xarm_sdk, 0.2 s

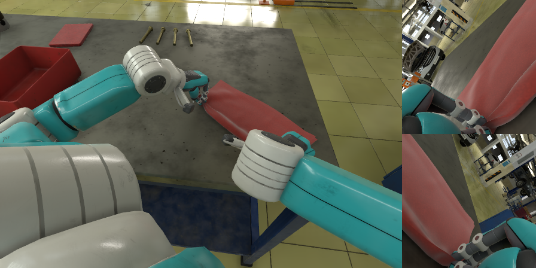R 326 130 900, 25 2 -97, 97 8 25, 0, tips 10 24 81, 14 31 82, 3 30 83, -8 28 80, -18 30 72. L 308 339 900, 24 2 -97, -97 -9 -24, 0, tips 11 -24 83, 14 -33 83, 5 -33 83, -8 -29 80, -18 -30 73. Camera 91 64 1208, 39 50 -77, 79 -61 0
right.set_servo_cartesian([326.5, 130.2, 900.2, 165.6, 0.0, 94.9])
right.set_gripper_position(0)
right.move_thumb(10.4, 24.3, 81.2)
right.move_index(14.2, 31.1, 82.2)
right.move_middle(2.5, 30.1, 83.1)
right.move_ring(-8.4, 28.4, 79.9)
right.move_little(-17.5, 30.3, 71.9)
left.set_servo_cartesian([308.3, 339.0, 900.4, -166.1, 0.1, -84.9])
left.set_gripper_position(0)
left.move_thumb(11.0, -24.2, 82.8)
left.move_index(14.0, -32.9, 82.9)
left.move_middle(4.7, -32.7, 82.7)
left.move_ring(-8.4, -28.7, 79.9)
left.move_little(-17.5, -30.5, 72.6)

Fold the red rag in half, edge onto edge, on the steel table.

right.set_servo_cartesian([318.1, 129.5, 897.5, 167.8, 0.0, 94.9])
right.move_thumb(11.4, 38.3, 75.2)
right.move_index(13.2, 24.1, 79.2)
right.move_middle(2.6, 29.1, 81.1)
right.move_ring(-9.4, 33.3, 80.9)
right.move_little(-19.5, 35.3, 72.9)
left.set_servo_cartesian([300.0, 338.2, 898.4, -168.2, 0.0, -84.9])
left.move_thumb(12.0, -43.2, 73.8)
left.move_index(13.0, -23.9, 78.9)
left.move_middle(2.7, -30.7, 80.7)
left.move_ring(-9.4, -33.7, 80.9)
left.move_little(-18.5, -33.5, 73.6)
